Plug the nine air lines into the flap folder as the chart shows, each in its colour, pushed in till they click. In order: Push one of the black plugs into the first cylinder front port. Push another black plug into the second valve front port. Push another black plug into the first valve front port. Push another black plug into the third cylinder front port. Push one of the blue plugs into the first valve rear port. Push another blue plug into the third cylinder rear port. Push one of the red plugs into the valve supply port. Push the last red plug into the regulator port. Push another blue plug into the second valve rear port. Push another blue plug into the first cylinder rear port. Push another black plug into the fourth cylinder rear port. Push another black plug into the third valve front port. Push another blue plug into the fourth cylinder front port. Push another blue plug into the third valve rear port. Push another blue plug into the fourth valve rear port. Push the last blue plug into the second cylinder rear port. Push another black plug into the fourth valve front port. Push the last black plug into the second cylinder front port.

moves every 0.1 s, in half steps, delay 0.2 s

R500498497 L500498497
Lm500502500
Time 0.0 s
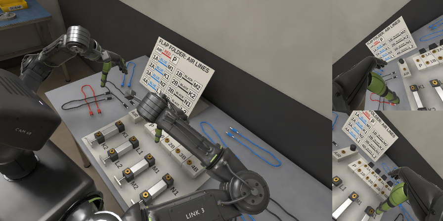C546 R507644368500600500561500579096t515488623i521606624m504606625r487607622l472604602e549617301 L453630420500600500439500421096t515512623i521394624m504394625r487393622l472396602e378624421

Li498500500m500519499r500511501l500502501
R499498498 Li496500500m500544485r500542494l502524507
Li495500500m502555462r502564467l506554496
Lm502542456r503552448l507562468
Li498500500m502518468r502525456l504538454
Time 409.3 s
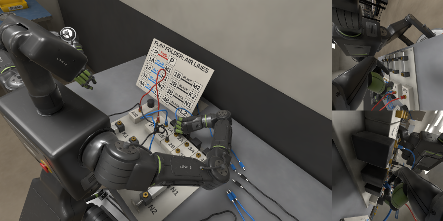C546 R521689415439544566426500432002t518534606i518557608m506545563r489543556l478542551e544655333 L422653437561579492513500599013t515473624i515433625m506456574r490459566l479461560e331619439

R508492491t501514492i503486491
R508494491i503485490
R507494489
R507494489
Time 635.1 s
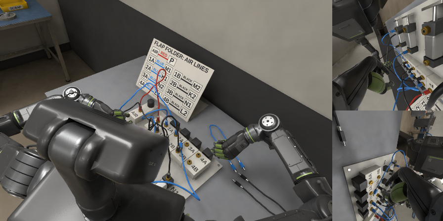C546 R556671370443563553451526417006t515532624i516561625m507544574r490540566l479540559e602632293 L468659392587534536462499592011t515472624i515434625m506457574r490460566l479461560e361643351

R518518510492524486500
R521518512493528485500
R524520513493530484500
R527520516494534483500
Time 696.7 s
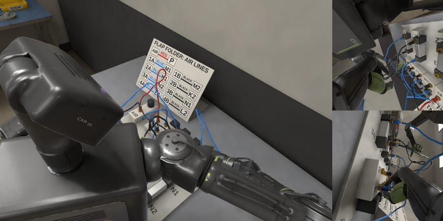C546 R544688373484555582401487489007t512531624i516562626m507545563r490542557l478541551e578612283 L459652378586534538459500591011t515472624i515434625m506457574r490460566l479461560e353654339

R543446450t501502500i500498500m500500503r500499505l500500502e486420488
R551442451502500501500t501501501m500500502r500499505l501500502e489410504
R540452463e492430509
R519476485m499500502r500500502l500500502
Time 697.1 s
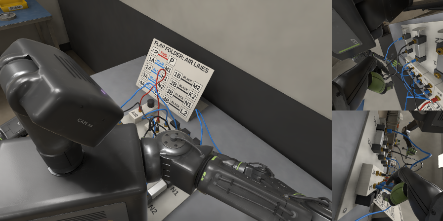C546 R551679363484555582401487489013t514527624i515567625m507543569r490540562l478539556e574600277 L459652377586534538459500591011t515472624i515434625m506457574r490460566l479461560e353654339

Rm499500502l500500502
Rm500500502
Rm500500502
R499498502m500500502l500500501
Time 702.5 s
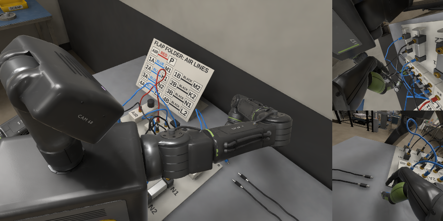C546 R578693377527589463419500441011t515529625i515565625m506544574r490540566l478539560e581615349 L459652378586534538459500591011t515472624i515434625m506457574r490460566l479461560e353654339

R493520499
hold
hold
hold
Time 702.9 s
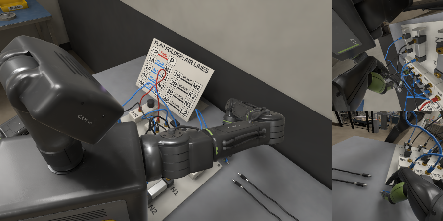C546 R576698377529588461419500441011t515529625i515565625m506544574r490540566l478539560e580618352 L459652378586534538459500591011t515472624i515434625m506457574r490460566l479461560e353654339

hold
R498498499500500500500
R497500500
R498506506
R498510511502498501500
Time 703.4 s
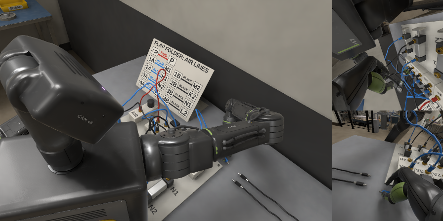C546 R576699378528588461419500441011t515529625i515565625m506544574r490540566l478539560e580618352 L459652378586534538459500591011t515472624i515434625m506457574r490460566l479461560e353654339

R498510509
R497510503
R498508499
R500506497
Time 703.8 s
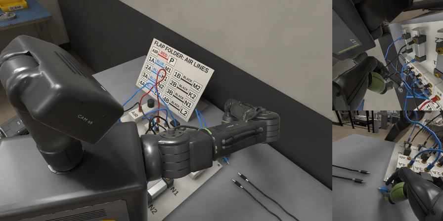C546 R576701380528588462420500440011t515529625i515565625m506544574r490540566l478539560e579620354 L459652378586534538459500591011t515472624i515434625m506457574r490460566l479461560e353654339

R498506499
R497506497
hold
hold
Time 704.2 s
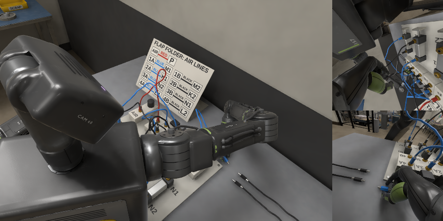C546 R576703380528588462420500440011t515529625i515565625m506544574r490540566l478539560e578621355 L459652378586534538459500591011t515472624i515434625m506457574r490460566l479461560e353654339

hold
hold
hold
R500496497
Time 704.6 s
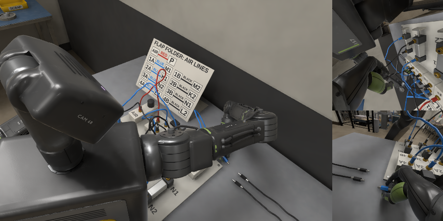C546 R576704380528588462420500440011t515529625i515565625m506544574r490540566l478539560e578621355 L459652378586534538459500591011t515472624i515434625m506457574r490460566l479461560e353654339

hold
hold
Rt500503500i500498500
Rt500506500i500496500
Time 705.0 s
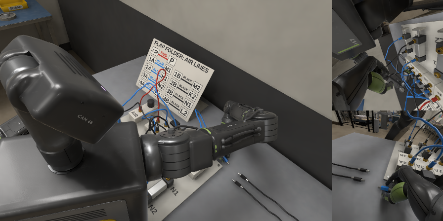C546 R576704380528588462420500440011t515529625i515565625m506544574r490540566l478539560e578621355 L459652378586534538459500591011t515472624i515434625m506457574r490460566l479461560e353654339

Ri500496500
Rt500505500i500496500
Rt500505500i500495500
Rt500505500
Rt501507498i501493498m500500499
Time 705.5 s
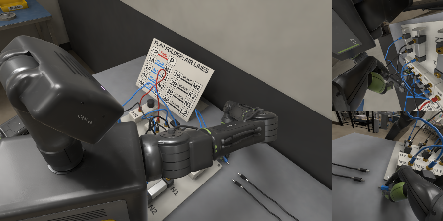C546 R576704380528588462420500440004t515534625i516562625m506544574r490540566l478539560e578621355 L459652378586534538459500591011t515472624i515434625m506457574r490460566l479461560e353654339

Rt501514494i502487494m500500497r500500497l501500497
Rt501514494i502486495
Rt501514495i502487496m500500497r500500497
Rt500507498i501493498m500500497r500500497l501500498
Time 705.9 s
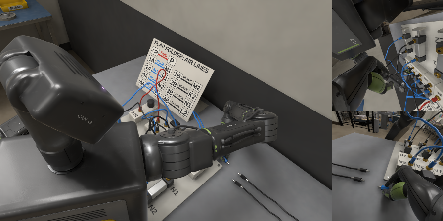C546 R576703380528588462420500440000t515538624i516558625m506544573r490540565l478539559e578621355 L459652378586534538459500591011t515472624i515434625m506457574r490460566l479461560e353654339

Rt499501500i500498500m500500497l500501498
Rr500501498
Ri500498499r500501500l500501500
Rt500504499i501496498m500500501
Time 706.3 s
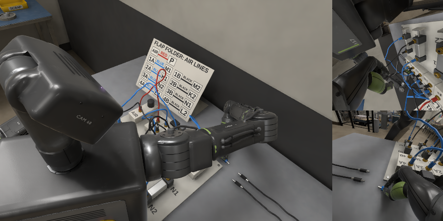C546 R576703380528588462420500440000t516543623i516554624m507544569r490540561l479539556e578621355 L458652378586534538459500591011t515472624i515434625m506457574r490460566l479461560e353654339

Rt500505499i501495498m500500501
Rt500502499i501497499r500500501l500500501
R500500497t499494501i499503501m500500502r500500502l500500502
Rt499487501i499509501m500499504r500499504
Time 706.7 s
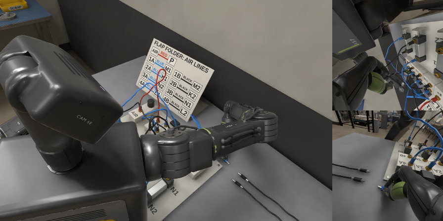C546 R576703380528588462420500440000t516543623i517555624m507544569r490541561l479540555e578621355 L459652378586534538459500591011t515472624i515434625m506457574r490460566l479461560e353654339

Rt498486502i498510501r500499503l500500502
Rt499490501i499510501m500500502r500500502
Ri499504500m500500501r500500501 L497498497
Rt500499500i500501500l500499501
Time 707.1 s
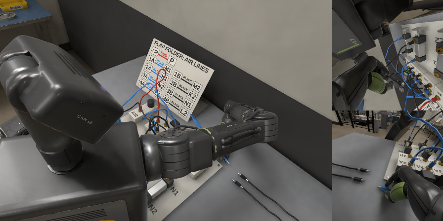C546 R576703380528588462420500440005t515533624i516562625m507543573r490540565l479540557e578621355 L459652378586534538459500591011t515472624i515434625m506457574r490460566l479461560e353654339

Ri500499500
hold
Rl501500501
hold
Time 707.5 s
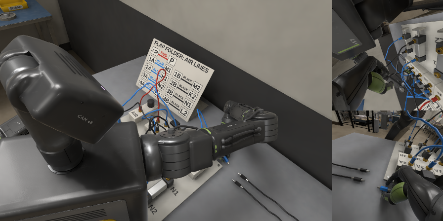C546 R576703380528588462420500440011t515529624i515565625m507543574r490540566l478539559e578621355 L458652378586534538459500591011t515472624i515434625m506457574r490460566l479461560e353654339

hold
hold
hold
hold
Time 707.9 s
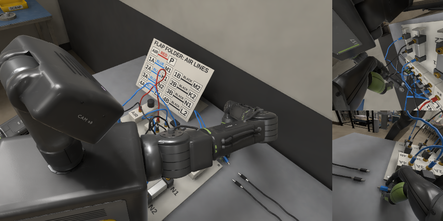C546 R576703380528588462420500440011t515529624i515565625m507543574r490540566l479539560e578621355 L458652378586534538459500591011t515472624i515434625m506457574r490460566l479461560e353654339

hold
hold
hold
R498502499
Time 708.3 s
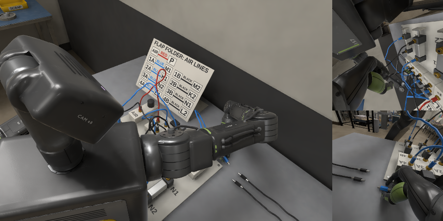C546 R576703380528588462420500440011t515529624i515565625m507543574r490540566l479539560e578621355 L458652378586534538459500591011t515472624i515434625m506457574r490460566l479461560e353654339

R500504497
hold
hold
Rt500505500i500495500
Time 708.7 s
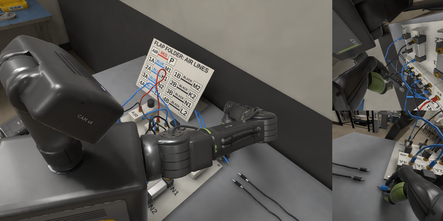C546 R576704380528588462420500440011t515529624i515565625m507543574r490540566l479539560e578621356 L458652378586534538459500591011t515472624i515434625m506457574r490460566l479461560e353654339

hold
Rt500505500i500495500
Rt500505500i501495500
Rt501505498i501494498
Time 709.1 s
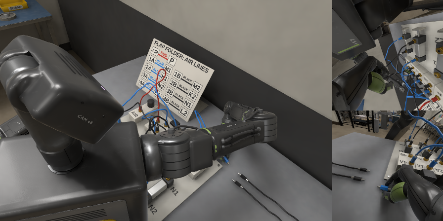C546 R576704380528588462420500440005t515532624i515561626m507543574r490540566l479539560e578621355 L458652378586534538459500591011t515472624i515434625m506457574r490460566l479461560e353654339

Rt502518494i503482493m500500498r500501498l500500498
Rt503530487i505471486m500500497r500500497
Rt504533485i506469484m500500497l500500497
Ri506470485m500500497r500500497
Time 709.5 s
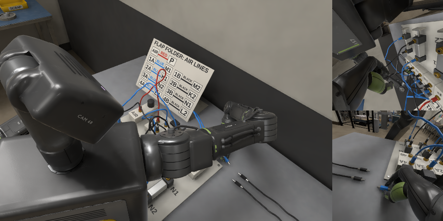C546 R576704380528588462420500440002t515534624i516558625m507543573r490540565l479540559e578621355 L458652378586534538459500591011t515472624i515434625m506457574r490460566l479461560e353654339

Rm500500497r500500497l501500498
Rm500500497r500500497l501501498
Rm500500497r500500497l501501498
Rt507533485m500500497l500500498
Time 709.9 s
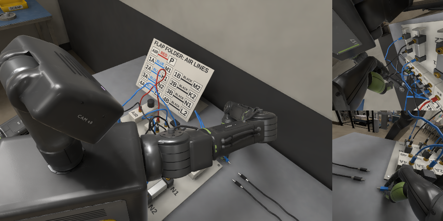C546 R576704380528588462420500440000t512534624i516556625m507543569r490540561l479540556e578621355 L458652378586534538459500591011t515472624i515434625m506457574r490460566l479461560e353654339

Rm500500497r500501497l500500498
hold
Ri506471485m500500497l500501498
hold
Rm500501498r499501499
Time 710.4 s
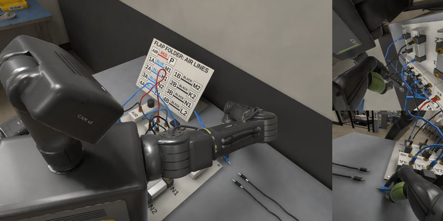C546 R576704380528588462420500440000t512534624i516556625m507544565r490541558l479540553e578621355 L458652378586534538459500591011t515472624i515434625m506457574r490460566l479461560e353654339

Rt506531487i505473486m500501500
Rt505518493i503485493m500500502r500499502l500500501
Rt504502499i500502499m499499507r500499506l500499503
Rt503495500i498509500m499498508r500499505l501498507
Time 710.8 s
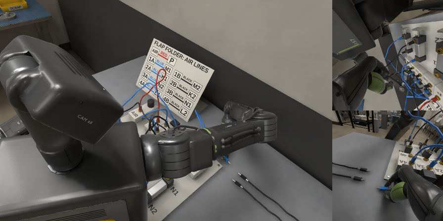C546 R576704380528588462420500440001t512534624i517556625m507545563r490542557l479541552e578621355 L458652378586534538459500591011t515472624i515434625m506457574r490460566l479461560e353654339

Rt503494500i498509501m499500508
Ri498508501r500500502l500499504
Rt500498500i499503500m500500502r500500502l500500502
Ri500499500m500500501r500500502
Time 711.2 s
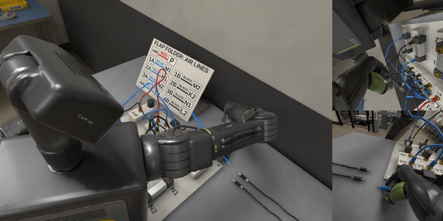C546 R576704380528588462420500440009t515529624i515564625m506543572r490540562l479539558e578621355 L458652378586534538459500591011t515472624i515434625m506457574r490460566l479461560e353654339

Rr500500502
Ri500499500r500500502
R498498499
R497500500
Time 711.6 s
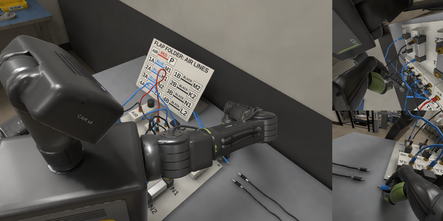C546 R576704380528588462420500440011t515528624i515565625m506543574r490540565l479539560e578621355 L458652378586534538459500591011t515472624i515434625m506457574r490460566l479461560e353654339

R497502500
hold
hold
hold
